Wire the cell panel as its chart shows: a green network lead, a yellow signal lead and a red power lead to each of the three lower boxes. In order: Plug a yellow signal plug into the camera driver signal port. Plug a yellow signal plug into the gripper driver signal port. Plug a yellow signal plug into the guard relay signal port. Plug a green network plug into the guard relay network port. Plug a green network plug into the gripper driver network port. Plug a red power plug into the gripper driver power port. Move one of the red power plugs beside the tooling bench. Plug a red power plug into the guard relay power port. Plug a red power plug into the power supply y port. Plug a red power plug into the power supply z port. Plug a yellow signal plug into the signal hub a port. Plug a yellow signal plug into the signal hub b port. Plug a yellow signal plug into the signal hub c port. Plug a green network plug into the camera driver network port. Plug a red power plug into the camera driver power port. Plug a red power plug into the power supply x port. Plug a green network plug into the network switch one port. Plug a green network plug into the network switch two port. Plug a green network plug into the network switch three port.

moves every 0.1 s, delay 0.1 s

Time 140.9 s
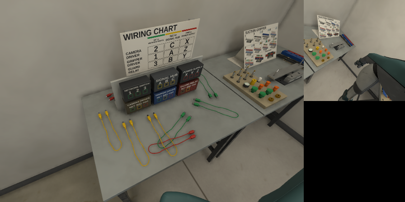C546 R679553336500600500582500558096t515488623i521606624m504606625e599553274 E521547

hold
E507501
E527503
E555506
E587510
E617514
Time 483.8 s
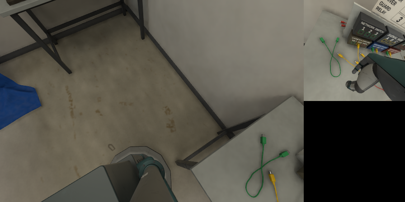C568 R607627207462592506592539496015t515526624i515569625m506543574e519535191 E649569

R501500498 B534500499
B541500499
B548500499
B554500499
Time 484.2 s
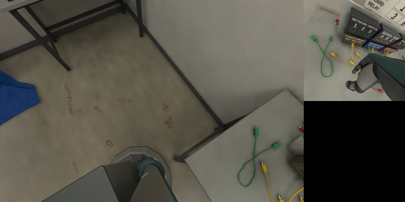C568 R607627207462592506592539496015t515526624i515569625m506543574e519535191 E649569

B560500499
B565500500
B569500500
B572500501
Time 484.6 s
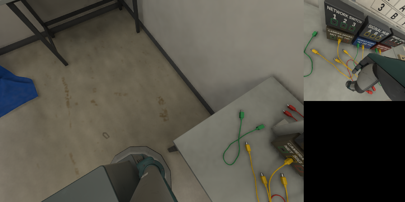C568 R607627207462592506592539496015t515526624i515569625m506543574e518535191 E649569

B574500501
B574500501
B573500500
B571500500
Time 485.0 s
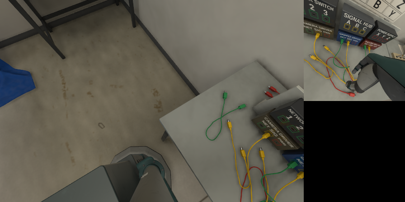C568 R607627207462592507592539496015t515526624i515569625m506543574e518535191 E649569

B569500500
B565500501
B561500501
B555500500
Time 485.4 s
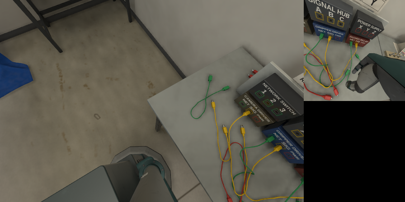C568 R607627208461592507592539496015t515526624i515569625m506543574e518535191 E649569

B549500500
B542500500
B534500500
B526500500
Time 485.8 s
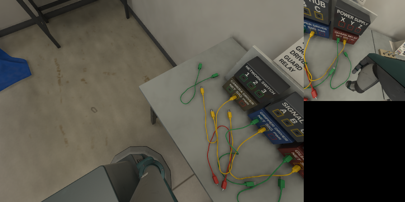C568 R607627208461592507592539496015t515526624i515569625m506543574e518535191 E649569

B517500500
B509500501
hold
hold
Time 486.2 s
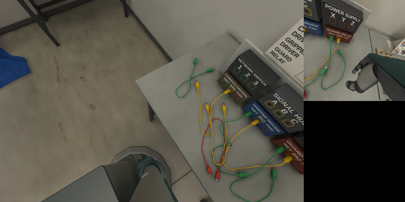C568 R607627208461592507592539496015t515526624i515569625m506543574e518535192 E649569

hold
hold
hold
E491498
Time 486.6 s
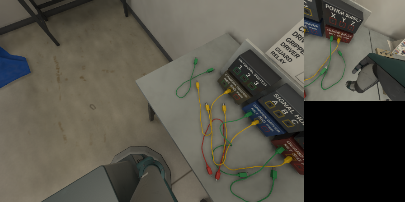C568 R607627208461592507592539496015t515526624i515569625m506543574e518535191 E649569

E470495
E440489
E408483
E379477
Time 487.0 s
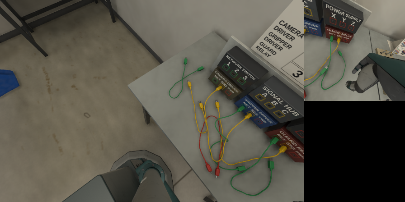C566 R610627222461592501592539509015t515526624i515569625m506543574e524535193 E641567

E356473
E342471
E336470
E340470
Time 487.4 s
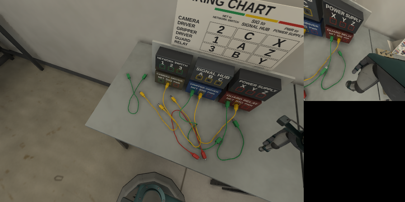C560 R598629282467592479571539559015t515526624i515569625m506543574e544537210 E607561

E353472
E376477
E405482
E439489
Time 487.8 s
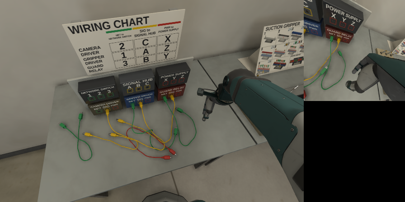C553 R553631325485592464524539589015t515526624i515569625m506543574e549539236 E572554

hold
hold
hold
hold
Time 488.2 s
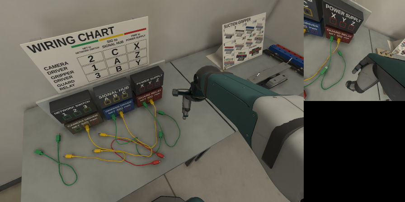C552 R538632331491592462510539592015t515526624i515569625m506543574e548539242 E563553

hold
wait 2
B494500499
B481500499
B469500500
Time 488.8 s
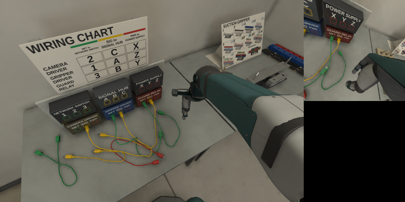C552 R537632331491592462510539592015t515526624i515569625m506543574e548539242 E563553

B466500501
B475500501
hold
hold
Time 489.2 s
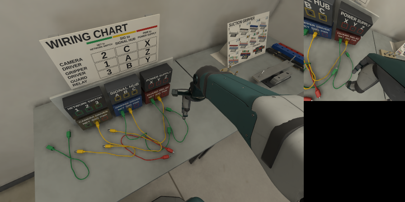C552 R538632332491592462510539592015t515526624i515569625m506543574e549539243 E563553

hold
hold
hold
hold
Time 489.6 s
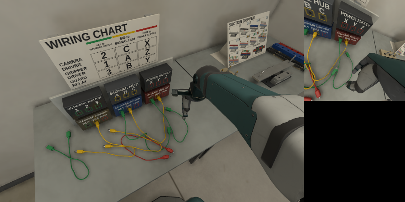C552 R538632332491592462510539592015t515526624i515569625m506543574e548539242 E563553

R500500499499498499500
R499500498499495499500
R498500498498491498500
R497500497497488497500
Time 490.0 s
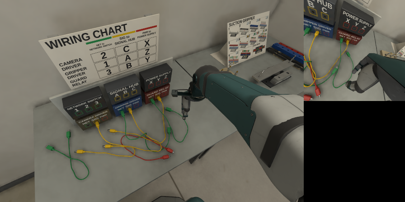C552 R538632331494592461506540592015t515526624i515569625m506543574e548540243 E563553

R496500496495485497500
R496500495495484497500
R497501495495483497500
R497502495494483497500
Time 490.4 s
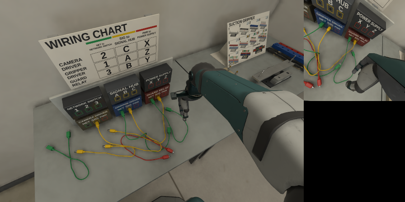C552 R537632329507589455488546588015t515526624i515569625m506543574e547541245 E563553

R497503495494483497500
R496503495494482498500
R496503494494482498500
R495502494494483498500
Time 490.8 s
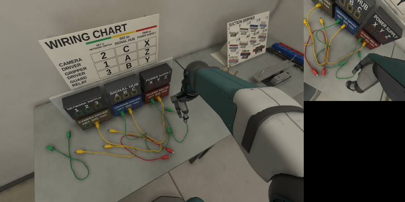C552 R536633327523584451468554578015t515526624i515569625m506543574e546542248 E563553

R495503494494483499500
R496503495493483499500
R496503495493483499500
R496503495493483499500
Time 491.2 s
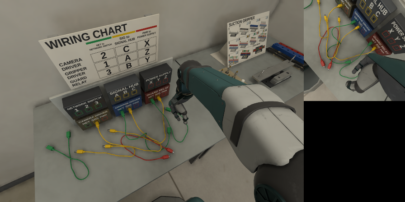C552 R535634325537579451452561563015t515526624i515569625m506543574e544544251 E563553

R496503494493483500500
R495503494493483500500
R495504493493483500500
R495504493493484501500
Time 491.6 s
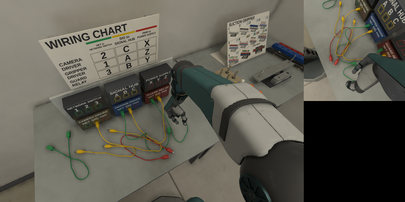C552 R533635322549575454438566543015t515526624i515569625m506543574e542546254 E563553

R496504493492484501500
R496505493492483501500
R496505494492483502500
R495504494492484502500
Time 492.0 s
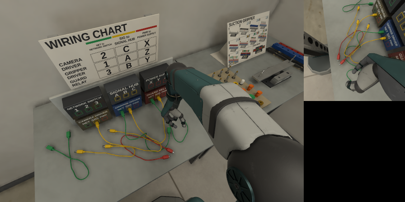C552 R532637319558571460430569519015t515526624i515569625m506543574e540549256 E563553

R495504494492484502500
R495505494491484502500
R496505494491484502500
R496505494491485503500
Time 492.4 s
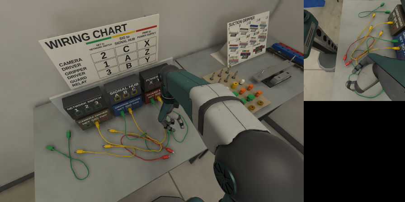C552 R530639317565568466426567494015t515526624i515569625m506543574e537551260 E563553

R496504494491485503500
R495505495490485503500
R494505495490485504500
R494506495490485504500
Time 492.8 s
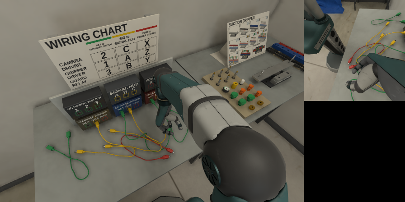C552 R528641315569567472428561468015t515526624i515569625m506543574e535555263 E563553

R494506494490486504500
R494506494489486504500
R494506494489486504500
R494507494488486505500
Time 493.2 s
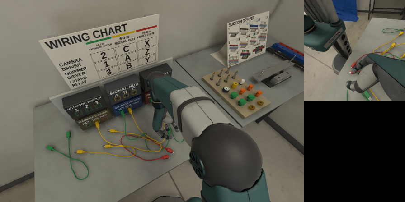C552 R525643313570567476434550445015t515526624i515569625m506543574e532559266 E563553

R494507494488487505500
R494508494488487505500
R494509495488488505500
R495510495487488505500
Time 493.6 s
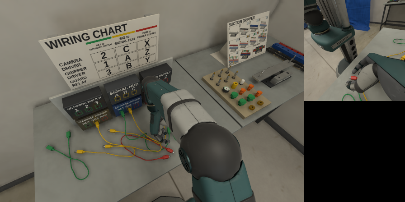C552 R523646311570568479443535425015t515526624i515569625m506543574e528564269 E563553

R496512495487488506500
R496514495487489506500
R498519494487490506500
R500525494487492505500
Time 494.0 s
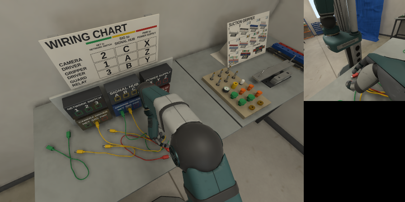C552 R521652309568570477455515412015t515526624i515569625m506543574e525571273 E563553

R504529495490495504500
R507528496493498502500
R508523496496500501500
R506516497
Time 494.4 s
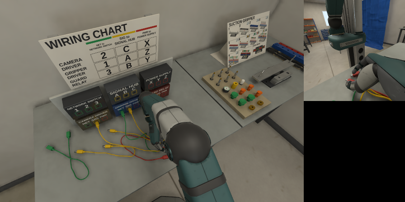C552 R523663307566569471460501408015t515526624i515569625m506543574e523580278 E563553

R503508499
hold
R500500500500500500500
hold
Rt500499500
R499501500500501498500t500508498i501491498m500500499
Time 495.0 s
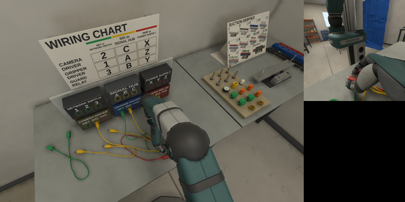C552 R524666306566569471459500409015t515526624i515569625m506543574e524582279 E563553

R497503501499501497500t500502500i500498500m500500501
R496505502498501497500t501512497i502488497m500500499
R496505502498501497500t500498501i500502501m500501501
R498505501t500506499i501493498m500501499
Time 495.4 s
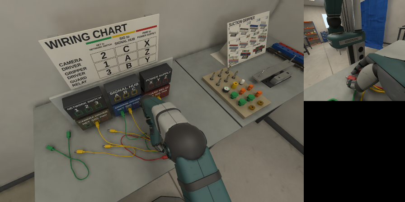C552 R523667307568567469458500409007t516531623i516563624m506543574e523585280 E563553

R499504500500500499500t499494502i499507502m500500501
R500499500i498507502
R500499500i498510502m500500501
Ri498507501
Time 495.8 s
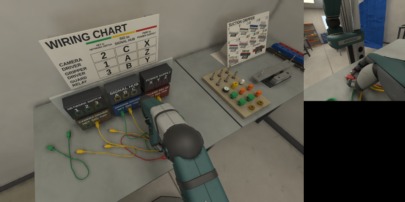C552 R522668307569565468458500409009t515530624i516563625m506543574e522587281 E563553

hold
hold
hold
R500497499t500498500i500501500
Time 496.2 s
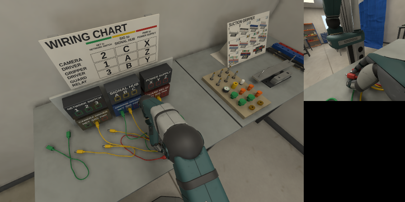C552 R522668307569565468458500409014t515528624i514570626m506544575e522587281 E563553

R500494499
R500495499i500499500
hold
Ri500498500
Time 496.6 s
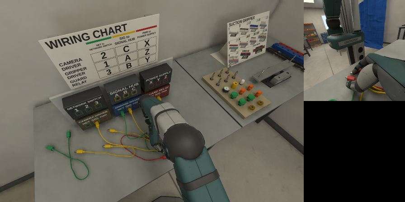C552 R522666307569565468458500409016t515526624i515570626m506544575e522586280 E563553

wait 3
R499500500
R499500499
hold
hold
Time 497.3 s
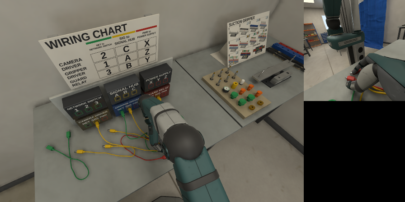C552 R522666306569565468458500409015t515526624i515568626m506544574e522586280 E563553

hold
R500501499
R500503497500500499500
R500504496499500498500
R500504496
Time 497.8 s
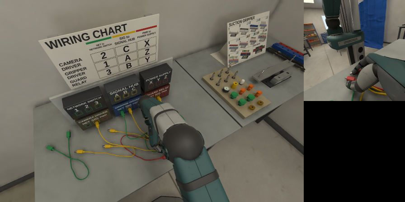C552 R522667306570564468458500409015t515526624i515568626m506544574e522586280 E563553

R500504497
R501504498
R501504499
hold
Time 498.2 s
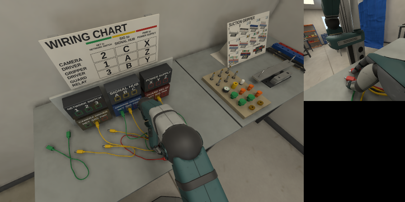C552 R522669305570564468458500409015t515526624i515568626m506544574e521587280 E563553

R500501500
R500501500
R500502500
R500502500
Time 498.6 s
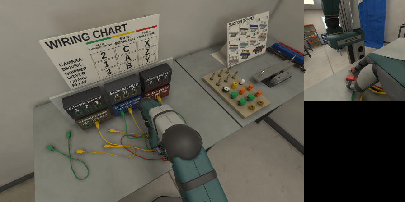C552 R522670305570564468458500409015t515526624i515568626m506544574e521587281 E563553

R500502500
hold
R500502500
hold
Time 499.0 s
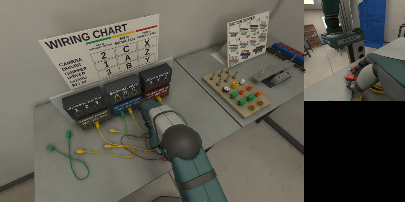C552 R522670305570564468458500409015t515526624i515568626m506544574e521588281 E563553

R500502500
R500500500t500499500
Ri500500499
hold
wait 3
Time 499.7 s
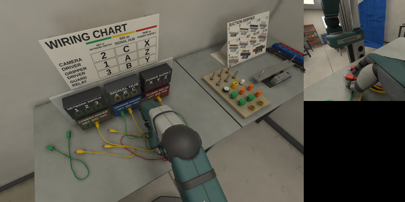C552 R522671305570564468458500409016t515525624i515568625m506544574e521588281 E563553

Rt500505500i500497500
R501500500
Rt500505500i500497500
Rt500504500i500497500
Rt500504500i500497500
Rt499504500i500497500
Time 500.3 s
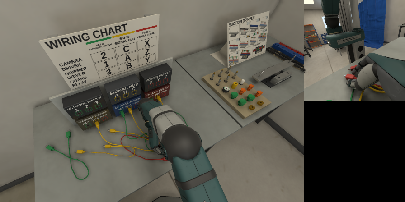C552 R522671305570564468458500409009t516531624i515565625m506544574e521588281 E563553

Rt499504500i500497500
Rt499502500i500496500
Rt500508497i501493498m500500499
Rt502522492i504480493m500500497
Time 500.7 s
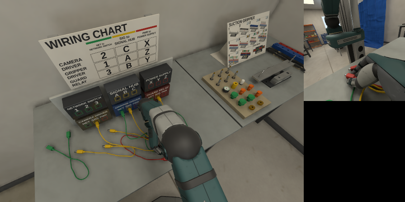C552 R522671305570564468458500409004t516534625i515562625m506544574e521588281 E563553

Rt503529488i505474489
Rt502520493i503481493m500500497
Rt501518494i502483494m500500497
Rm500500497
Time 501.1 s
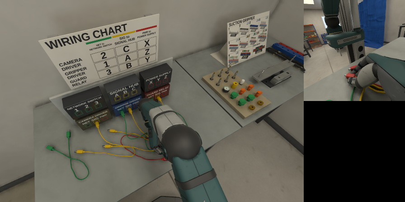C552 R522671305570564468458500409002t515536624i516561625m506544571e521588281 E563553

Rm500500497
R501498499
R501493500t502518493i503482493m500500497
R502486500501501500500
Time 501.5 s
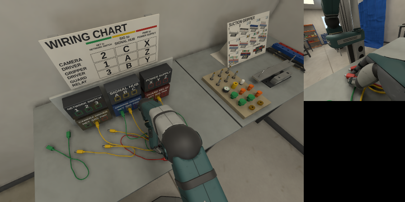C552 R522670305570564468458500409002t515536624i516561625m506544568e521588281 E563553

R505478499503501501500m500500497
R508471498506503501500
R511467497510505499500m500501497
R513468496513508497500
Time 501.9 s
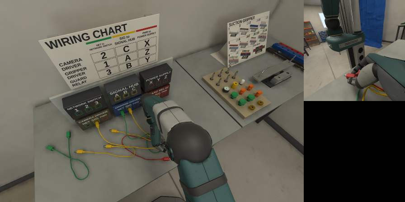C552 R525661304569566470455505411002t515536624i516561625m507544564e524579278 E563553

R512473496514509496500t502519493i503481493
R509477496514510496500t503523491i504477491
R507480496514510495500t504527489i505474489
R506481497513511495500t503523491i503477491
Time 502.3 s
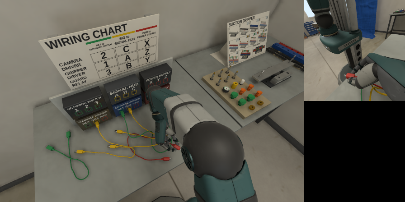C552 R529650303569568475445526420002t515537624i518561626m507545563e529564270 E563553

R505484497513511495500t503519493i502481493
R503487498512511495500t503517494
R501489499512512495500t505517494
R501490501511512495500t506518493
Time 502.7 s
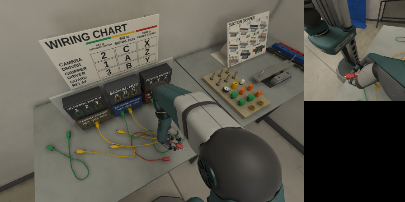C552 R530644302570567476436543436002t513537624i518561626m507545563e533555262 E563553

R501491502511513495500i501482493
R500492502510513495500
R500492501510514495500
R500492501509514495500
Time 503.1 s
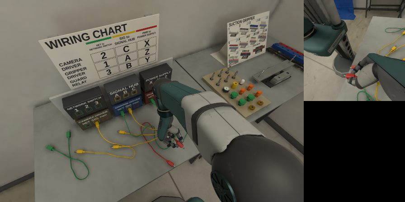C552 R530640302570566473430557457002t515537624i516562626m507545563e535550257 E563553

R500492502509514496500
R500492503509515496500
R500493503508515496500
R500493504508515496500
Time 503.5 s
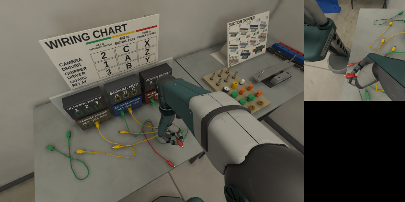C552 R530637303568565467427566481002t515537624i516562626m507545563e537546253 E563553

R500494504508516496500
R500495503508516497500
R500495503507516497500
R500494503507516497500
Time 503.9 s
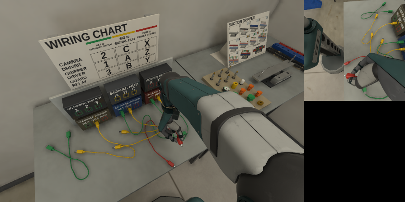C552 R530635304563566459429571505002t515537624i516562626m507545563e539544250 E563553

R500494503507516497500
R500495502507516498500
R500496502506516498500
R499496503506516498500t503517494
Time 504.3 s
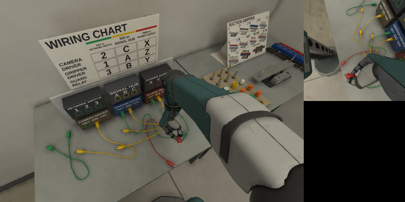C552 R529633305555568452436572528002t516537624i516562626m507545563e540542247 E563553

R499496504506516498500
R500497504506516499500
R500497503506517499500
R500497503506517499500
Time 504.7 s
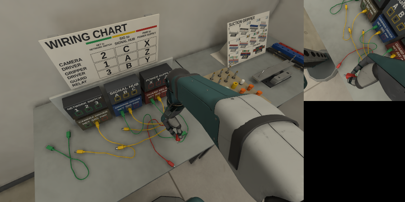C552 R529631307544571446447570548002t516536624i516562626m507545563e541541244 E563553

R500497503506517499500
R500498503506517500500
R500499503506516500500
R500499503505516500500
